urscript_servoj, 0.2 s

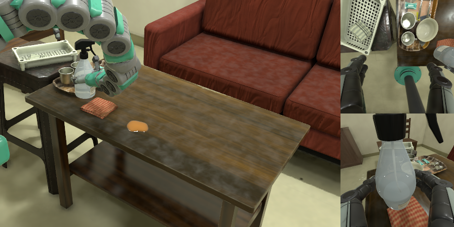R joints -8 21 29 24 52 19 -66, 664 -67 129, 35 87 -34, 93 -37 0, 73, tips 0 -49 145, 12 40 146, -12 42 146. L joints -4 16 0 17 0 22 88, 703 171 242, 0 0 -100, -11 -99 0, 126, tips 0 75 145, 12 -74 147, -12 -74 147. Camera -344 -1030 859, 73 42 -54, 53 -85 6
servoj([-0.1437, 0.3621, 0.5019, 0.4138, 0.9151, 0.3243, -1.1551]) # right
rq_move(107) # right
set_thumb([0.000, -0.049, 0.145]) # right
set_index([0.012, 0.040, 0.146]) # right
set_middle([-0.012, 0.042, 0.146]) # right
servoj([-0.0636, 0.2737, -0.0013, 0.2918, 0.0020, 0.3841, 1.5287]) # left
rq_move(0) # left
set_thumb([0.000, 0.075, 0.145]) # left
set_index([0.012, -0.074, 0.147]) # left
set_middle([-0.012, -0.074, 0.147]) # left

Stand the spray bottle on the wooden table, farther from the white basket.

servoj([-0.1577, 0.3665, 0.5158, 0.3975, 1.0177, 0.3184, -1.1424]) # right
rq_move(137) # right
set_thumb([0.000, -0.014, 0.138]) # right
set_index([0.012, 0.012, 0.140]) # right
set_middle([-0.012, 0.014, 0.141]) # right
